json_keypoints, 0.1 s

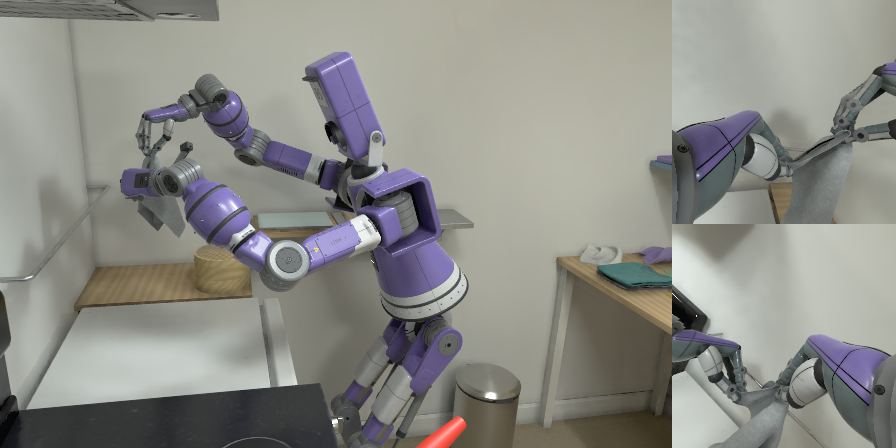R 625 -60 487, 36 7 -93, 91 19 37, 0, tips 14 39 124, 20 51 126, 9 51 127, -12 46 119. L 644 -9 406, -1 -89 -46, -99 9 -15, 0, tips 14 -39 125, 19 -51 125, 5 -50 126, -12 -47 122. Base. Camera 534 1388 724, -25 -92 -29, -97 26 2
{"right": {"points": [582.2, -69.4, 598.8, 616.4, -62.3, 483.5, 634.6, -58.6, 490.9], "thumb": [14.3, 39.1, 124.0], "index": [20.3, 50.7, 125.7], "middle": [8.5, 50.9, 126.6], "ring": [-12.2, 46.0, 119.4]}, "left": {"points": [645.9, 97.4, 461.3, 634.4, -8.2, 404.5, 654.1, -10.0, 407.4], "thumb": [13.7, -38.6, 125.4], "index": [19.1, -50.6, 125.5], "middle": [4.8, -50.0, 126.0], "ring": [-12.5, -47.2, 121.9]}, "base": [0.0, 0.0, 0.000]}

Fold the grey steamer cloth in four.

{"right": {"points": [582.1, -69.3, 599.0, 616.3, -62.2, 483.8, 634.5, -58.5, 491.2], "thumb": [19.0, 71.4, 108.2], "index": [19.0, 30.9, 116.1], "middle": [4.9, 39.3, 119.7], "ring": [-12.1, 45.9, 119.3]}, "left": {"points": [649.8, 96.4, 462.3, 638.3, -9.1, 405.5, 658.0, -10.9, 408.4], "thumb": [15.7, -53.6, 120.4], "index": [20.1, -42.6, 122.5], "middle": [3.8, -48.0, 123.9], "ring": [-12.5, -50.2, 121.9]}, "base": [-0.1, 0.0, 0.000]}
